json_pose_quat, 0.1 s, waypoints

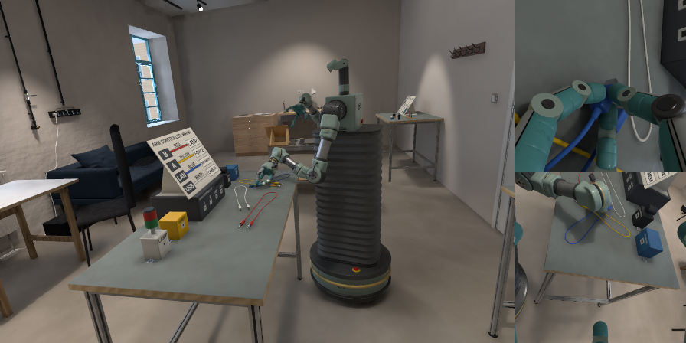R 379 -84 339, 3 87 -49, 100 -4 1, 142, tips 0 -82 147, 71 41 147, -71 41 147. L 421 452 23, 23 78 -58, 17 56 81, 10, tips 0 17 148, 10 3 145, -11 2 145. Base. Camera -360 1867 546, 47 -84 -27, -88 -46 -9
{"right": {"position": [0.379, -0.084, 0.339], "rotation": [0.348, -0.620, -0.601, -0.365], "gripper": 0.142, "thumb": [0.000, -0.082, 0.147], "index": [0.071, 0.041, 0.147], "middle": [-0.071, 0.041, 0.147]}, "left": {"position": [0.421, 0.452, 0.023], "rotation": [0.063, 0.129, 0.880, 0.452], "gripper": 0.010, "thumb": [0.000, 0.017, 0.148], "index": [0.010, 0.003, 0.145], "middle": [-0.011, 0.002, 0.145]}, "base": [0.000, 0.000, 0.000]}

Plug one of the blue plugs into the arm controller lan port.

{"right": {"position": [0.379, -0.085, 0.340], "rotation": [0.347, -0.619, -0.602, -0.366]}, "left": {"position": [0.416, 0.462, 0.048], "rotation": [0.040, 0.170, 0.866, 0.469], "gripper": 0.021, "thumb": [0.000, 0.013, 0.147], "index": [-0.019, 0.010, 0.124], "middle": [0.018, 0.008, 0.125]}, "base": [0.001, -0.001, 0.000]}
